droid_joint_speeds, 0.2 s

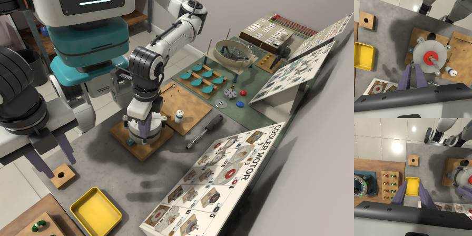R joints 102 47 -96 84 98 -94 30, 521 -287 200, 0 0 -100, -13 99 0, 39. L joints 87 0 -86 66 85 -92 101, 501 -44 123, 0 0 -100, -58 81 0, 16. Torso joints 371. Base. Camera 815 -254 654, -43 48 -76, 62 77 13

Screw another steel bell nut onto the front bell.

[0.01, 0.00, 0.00, 0.00, 0.00, -0.01, 0.00, 0.69, 0.02, 0.02, -0.02, 0.02, 0.04, 0.03, 2.10, 0.87, -0.004, 0.000, 0.000, 0.00]
